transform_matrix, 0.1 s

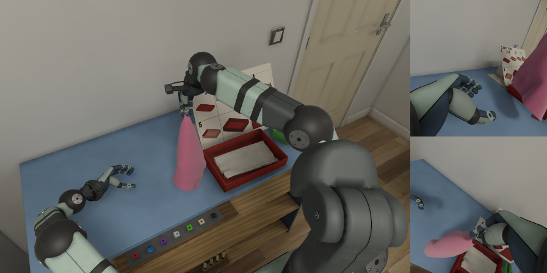R 596 -48 376, -17 16 -97, 97 -14 -19, 0, tips 8 42 103, 18 40 105, 4 59 105, -11 46 102. L 613 155 159, -17 -85 -50, -98 22 -4, 52, tips 12 -7 104, 17 -72 105, 3 -72 105, -11 -72 102. Base. Camera 8 190 911, 63 -33 -71, -46 -89 0
right matrix: 0.163 0.972 -0.167 0.596 0.977 -0.136 0.164 -0.048 0.137 -0.190 -0.972 0.376; gripper: 0.000; thumb: 0.008 0.042 0.103; index: 0.018 0.040 0.105; middle: 0.004 0.059 0.105; ring: -0.011 0.046 0.102
left matrix: -0.143 -0.975 -0.168 0.613 -0.477 0.217 -0.852 0.155 0.867 -0.041 -0.497 0.159; gripper: 0.052; thumb: 0.012 -0.007 0.104; index: 0.017 -0.072 0.105; middle: 0.003 -0.072 0.105; ring: -0.011 -0.072 0.102
base: 0.000 0.000 0.000

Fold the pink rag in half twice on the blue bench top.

right matrix: 0.015 0.986 -0.169 0.596 0.994 0.004 0.109 -0.047 0.108 -0.169 -0.980 0.377; thumb: 0.013 0.047 0.101; index: 0.018 0.036 0.103
left matrix: -0.142 -0.975 -0.168 0.613 -0.477 0.217 -0.852 0.155 0.867 -0.041 -0.496 0.159; gripper: 0.053; index: 0.018 -0.071 0.105; ring: -0.011 -0.071 0.102
